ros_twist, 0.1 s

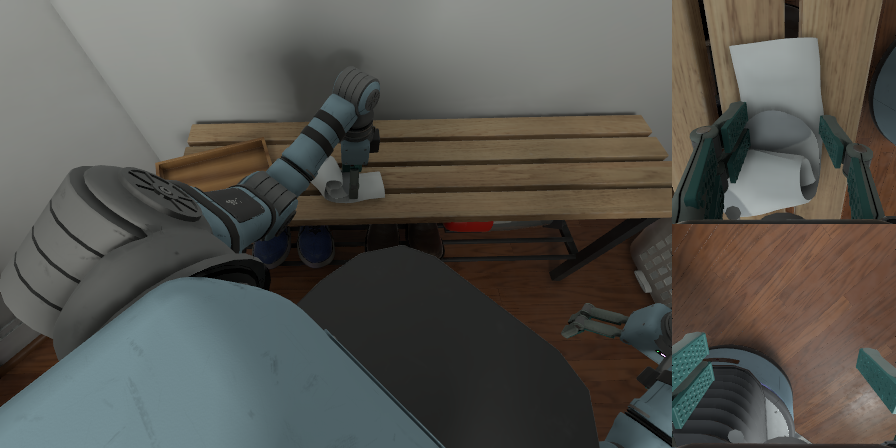R 454 -212 490, 0 0 -100, 0 -100 0, 120. L 436 342 487, 0 -1 -100, -71 -71 0, 64. Camera 82 47 1079, 36 35 -86, 69 -72 -1

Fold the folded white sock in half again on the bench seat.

right_twist: {linear: {x: 0.000, y: 0.000, z: 0.000}, angular: {x: 0.00, y: 0.00, z: 0.00}}
right_gripper: {position: 0.120}
left_twist: {linear: {x: -0.007, y: 0.008, z: -0.047}, angular: {x: 0.07, y: -0.03, z: -0.02}}
left_gripper: {position: 0.064}
